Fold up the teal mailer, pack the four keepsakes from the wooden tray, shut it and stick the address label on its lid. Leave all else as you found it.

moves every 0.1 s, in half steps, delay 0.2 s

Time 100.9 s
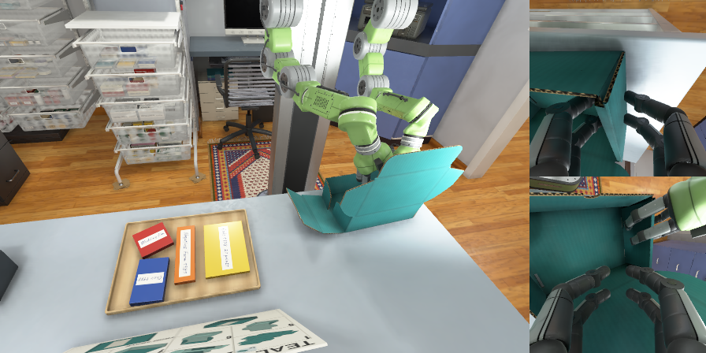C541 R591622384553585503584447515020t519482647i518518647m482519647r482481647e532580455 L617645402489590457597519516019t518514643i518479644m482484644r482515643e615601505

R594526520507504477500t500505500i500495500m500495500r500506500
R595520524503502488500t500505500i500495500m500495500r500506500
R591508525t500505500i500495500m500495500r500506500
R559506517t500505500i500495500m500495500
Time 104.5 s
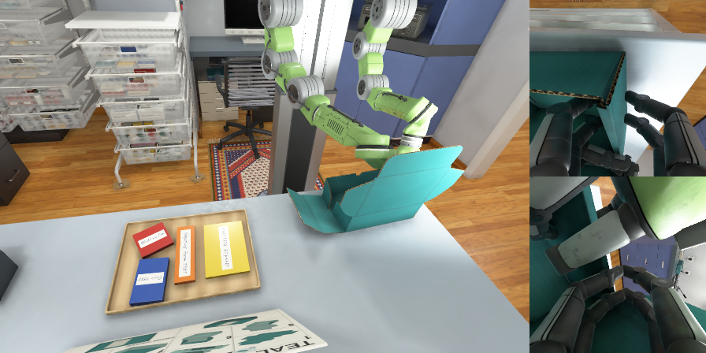C541 R623632389578563503563422505000t519502644i518510648m482512648r482504642e539588454 L617645403490590457597519516020t518515643i518479644m482484644r482516644e615601505

R498550501
Rt499514491r500520486
Ri500463478m500462477
Rt499513491
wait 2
R500534500t499517489i500458473m500457472r500524482 Lt501491497i500520493m500516493r500483493
R500518500t499520485i500454467m500453466r500528477 Lt501482491i500533484m500529484r500471484
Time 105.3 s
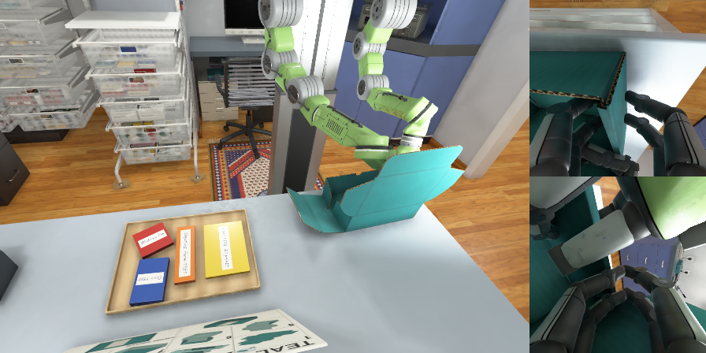C541 R623632389578563503563422505000t519504643i518512648m482513649r482505642e539588454 L617645403490590457597519516020t518515643i518479644m482484644r482516644e615602505

R502502499t499520485i500455468m500453467 L502520503t500479489i500537481m500532481r500467481
R502488499t499519487i500458472m500456471r500526480 L502516503m500533482
R501474502500500500500t499522484i500456469m500455467r500529476 L502512503
R504468505t500525482i500456467m500454465r500531474 L502506503i500531484m500529484
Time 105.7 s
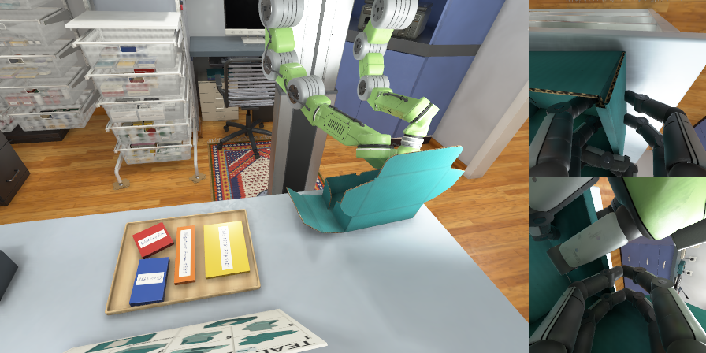C541 R623632389577564504564423504000t519500644i518509647m482511648r482504643e539588454 L618645402489590458597519516016t518513642i518481644m482485643r482514643e615602505

R502480506t500524483i500458469m500455467r500530476 L502502503498500504500t500485492i500521490m500524487r500473485
Rt500525482i500457468r500531475 L504502505498500507500
L504502505496500511500i500522489m500525486
L502502503497500512500m500526485
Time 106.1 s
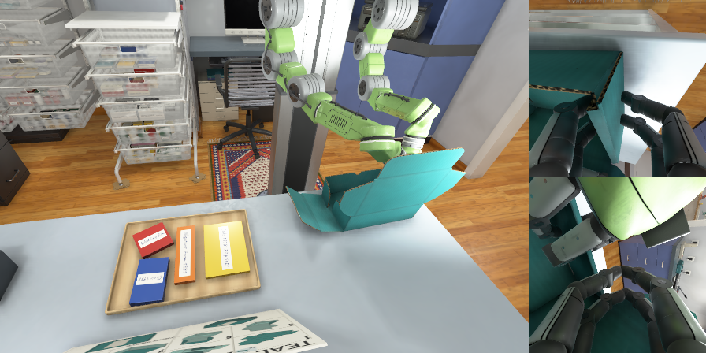C541 R624627389577564504564423504000t519500645i518508647m482511648r482504643e539586455 L618645402488590458597520516004t518510641i518490641m482490642r482510642e615601505

L504502502497500512500
L504500502496500511500
hold
hold
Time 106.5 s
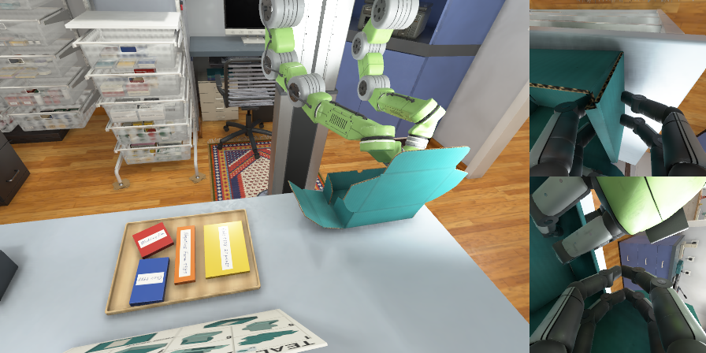C541 R624626389577564504564423504000t519500645i518508647m482511648r482504643e539586455 L619645403482588456595527515004t518510641i518490642m482490642r482509642e616602506

hold
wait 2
R495498504 L500502503
hold
hold
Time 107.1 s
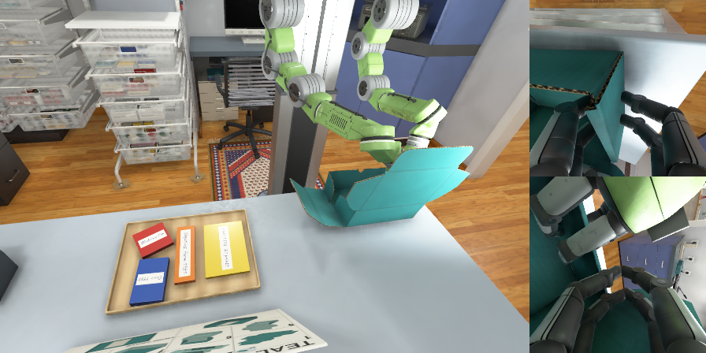C541 R624627389577564504564423504000t519500645i518508647m482511648r482504643e539586455 L619645403480587455594530515004t518510641i518490642m482490642r482510642e616602506

hold
hold
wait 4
R502508503500502500500 L497502502502500496500
R505514503500504500500 L497504502503500490500
